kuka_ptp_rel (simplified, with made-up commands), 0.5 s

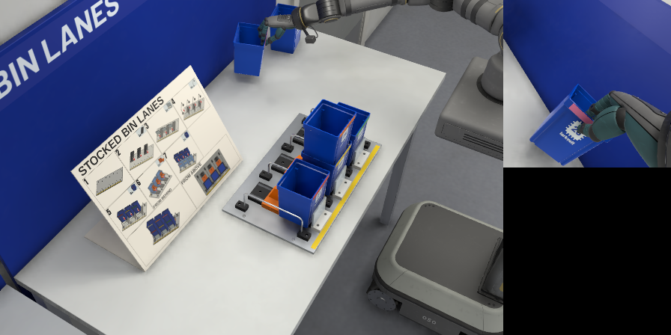R joints 33 90 77 68 -126 21 47, 730 105 143, 41 15 -90, 85 30 44, 0, tips 12 35 104, 18 43 105, 1 45 105. Torso joints 593. Base. Camera 11 1348 1159, 36 -57 -74, -85 -52 -1

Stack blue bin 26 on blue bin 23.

PTP_REL {A1 5.03, A2 -3.22, A3 7.60, A4 25.07, A5 -12.53, A6 22.55, A7 18.13}
SET_torso({t1 -0.8})
